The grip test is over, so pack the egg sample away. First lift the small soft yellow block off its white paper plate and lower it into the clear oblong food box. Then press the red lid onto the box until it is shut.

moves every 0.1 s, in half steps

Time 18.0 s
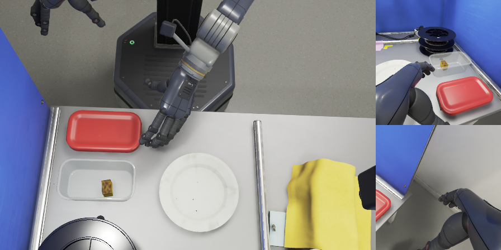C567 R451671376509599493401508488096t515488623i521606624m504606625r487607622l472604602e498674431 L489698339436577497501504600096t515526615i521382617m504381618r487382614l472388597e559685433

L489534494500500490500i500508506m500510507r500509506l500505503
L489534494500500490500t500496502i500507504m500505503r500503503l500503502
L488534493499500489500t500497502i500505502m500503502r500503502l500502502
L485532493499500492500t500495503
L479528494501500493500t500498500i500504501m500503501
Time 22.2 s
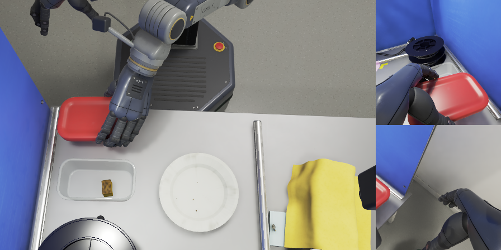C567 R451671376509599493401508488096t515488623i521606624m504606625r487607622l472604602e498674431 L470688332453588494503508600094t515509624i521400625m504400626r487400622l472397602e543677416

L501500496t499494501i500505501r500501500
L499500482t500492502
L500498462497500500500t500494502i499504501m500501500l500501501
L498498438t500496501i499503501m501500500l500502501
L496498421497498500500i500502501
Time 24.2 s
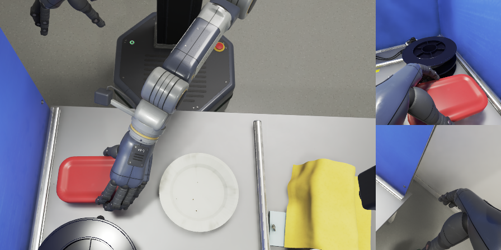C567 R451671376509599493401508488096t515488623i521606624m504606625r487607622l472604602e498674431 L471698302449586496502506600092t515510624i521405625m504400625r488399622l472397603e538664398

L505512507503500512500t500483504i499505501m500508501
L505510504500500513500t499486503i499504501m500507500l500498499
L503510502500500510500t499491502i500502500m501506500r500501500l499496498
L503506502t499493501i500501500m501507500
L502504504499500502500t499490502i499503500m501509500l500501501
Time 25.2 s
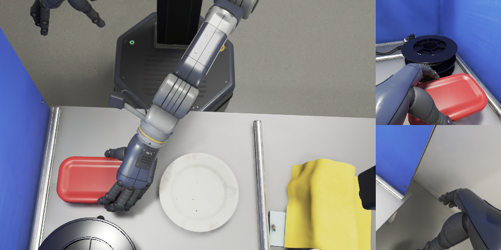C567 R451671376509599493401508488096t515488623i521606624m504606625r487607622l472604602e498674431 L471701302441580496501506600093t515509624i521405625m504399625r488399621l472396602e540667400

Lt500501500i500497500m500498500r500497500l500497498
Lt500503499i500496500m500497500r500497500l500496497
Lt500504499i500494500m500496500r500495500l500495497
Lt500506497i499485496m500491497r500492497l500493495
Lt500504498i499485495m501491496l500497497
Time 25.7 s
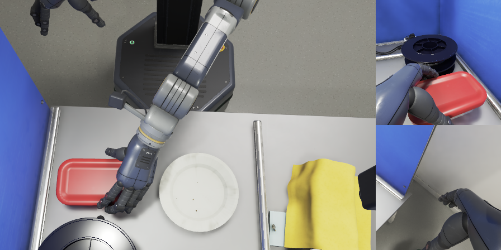C567 R451671376509599493401508488096t515488623i521606624m504606625r487607622l472604602e498674431 L471701302441581496501506600096t515515622i521393623m504390624r488391620l472388597e540667400

Lt500502499i499487495l500501500
Lt500501500i500498500m500501501r500500501l500504503
L502492501t500501500i500503502r500501501l500503503
L502478501t500499500i500505502
L499464504501500498500i500504501m500503501r500501501l500502502
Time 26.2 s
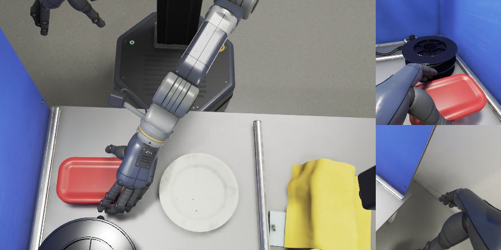C567 R451671376509599493401508488096t515488623i521606624m504606625r487607622l472604602e498674431 L471698302441581496501505600096t515516621i521390622m504389624r488390620l472392600e540667400

L489458517504500495500
L481462531505498494500t500498501i500502501m500501500r500502501l500502502
L474476543506498489500t500494502i500504502m500502501
L468490551508500486500t500498501i500503502m500502501r500503501l500502501
L468498551508500486500t500494501i500503501m500503501
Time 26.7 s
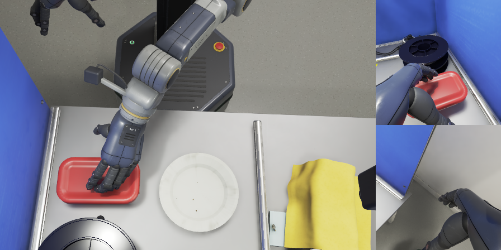C567 R451671376509599493401508488096t515488623i521606624m504606625r487607622l472604602e498674431 L465692313449586501500499600096t515512623i521394624m504393625r488393621l473397603e536666401

L474504543507500488500t500486503i500507502m500505501
L485518526t500499500i500501500m500501500l499498499
L495528509501500498500t500505499l499498499
L502532501t500509498i500496499m500498500l499497499
L502530501
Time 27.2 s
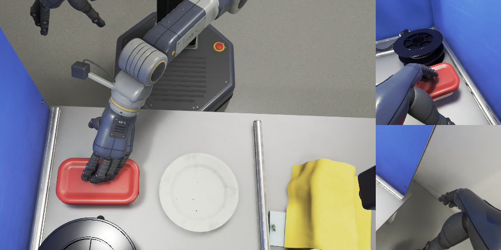C567 R451671376509599493401508488096t515488623i521606624m504606625r487607622l472604602e498674431 L462697317452588501500498600096t515511623i521395624m504394625r490393621l472396603e535667403

L502538504r498500500
L502544504
L502540504r497502501
Lr494502502
Lr493503502
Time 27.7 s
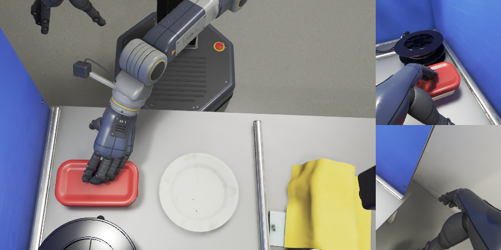C567 R451671377509599493401508488096t515488623i521606624m504606625r487607622l472604602e498674431 L462699316452588497499503600096t515512623i521394624m505393625r493391620l472397603e535668404

Lm498500500r492503503
R500500497 Lr491505503
L502530507m498501500r491505503
L503522505r490506503
L503510502m499501500r492507503
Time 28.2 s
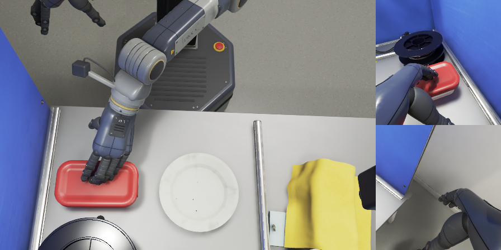C567 R451671376509599493401508488096t515488623i521606624m504606625r487607622l472604602e498674431 L462698317453588498500502600096t515512623i521394624m504393625r490390621l472397603e535668404

L505498504r492508503
L505488504r491508502
L503480505r493508502
L503468505r496506501
L506446505r501500500
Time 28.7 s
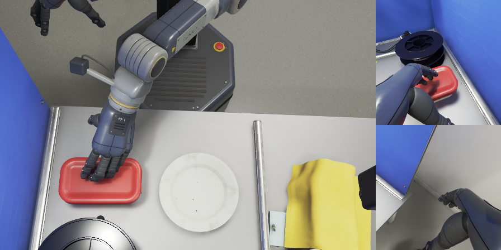C567 R451671376509599493401508488096t515488623i521606624m504606625r487607622l472604602e498674431 L462692317453588502500497600096t515512623i521394624m504394625r482398623l471397603e534667403

L515434510498498503500r504496499
L537434524490494510500r504496499
R502500501 L559440541482490516500r502497499
L571442548478488518500r502499499
L573446550478488518500
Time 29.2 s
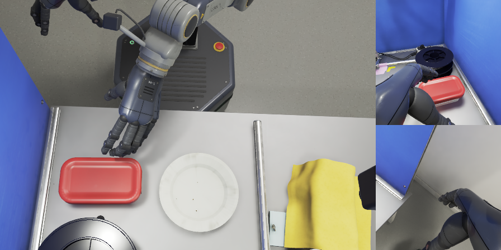C567 R451671376509599493401508488096t515488623i521606624m504606625r487607622l472604602e498674431 L475674325443581486491511599096t515512623i521394624m504394625r487393622l472397603e542675412

L568450546478488518500
L560458540481490518500
L545468530486492512500
L528480519491494508500
L511490509
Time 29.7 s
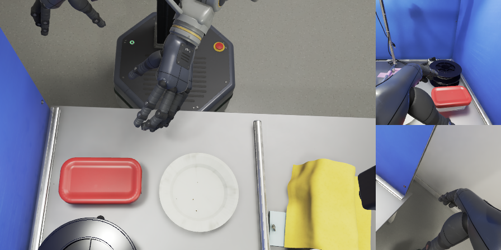C567 R451671376509599493401508488096t515488623i521606624m504606625r487607622l472604602e498674431 L488665333435570470481523595096t515512623i521394624m504394625r488393621l472397603e552682425

hold
hold
L500500503
hold
hold
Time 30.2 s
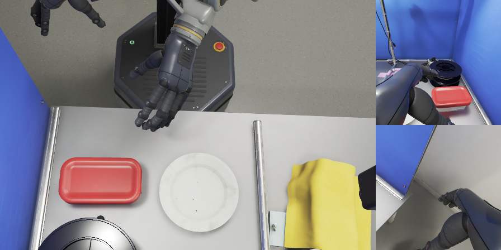C567 R451671376509599493401508488096t515488623i521606624m504606625r487607622l472604602e498674431 L488665333435570470481523596096t515512623i521394624m504394625r488393621l472397603e552683426

hold
hold
hold
hold
hold
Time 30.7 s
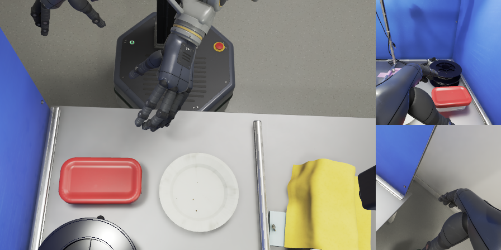C567 R451671376509599493401508488096t515488623i521606624m504606625r487607622l472604602e498674431 L488665333435570471481523596096t515512623i521394624m504394625r488393621l472397603e552683426

done
